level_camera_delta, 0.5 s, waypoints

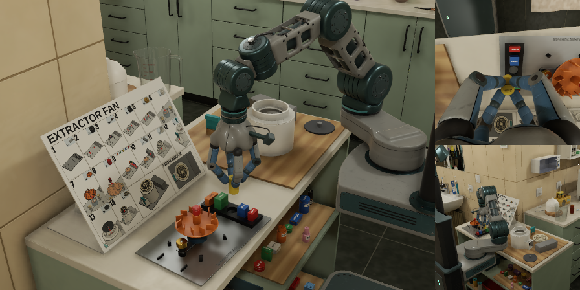R 30 694 1120, 0 100 1, -99 0 -17, 20, tips 0 -19 157, 19 0 157, 0 20 157, -20 0 157. Base. Camera 797, -1 47 88, 100 1 0

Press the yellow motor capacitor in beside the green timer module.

R489506487499500500485t500513494i479500489m500479489r522501488 B500500500
